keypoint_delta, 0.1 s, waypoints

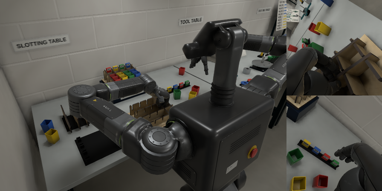R 320 430 974, 0 100 0, -54 0 84, 96, tips 15 -12 123, 21 106 124, 4 106 125, -13 107 122, -28 104 102. L 91 578 816, -8 97 21, -85 4 -52, 0, tips 14 -40 124, 25 -55 125, 6 -55 125, -10 -43 56, -22 -42 51. Base. Camera 634, -1 53 85, 100 1 0

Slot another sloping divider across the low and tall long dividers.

R499500500 L500502500496500497503500502t500501500i500499500m500499500r500501500l500500500 B500500500
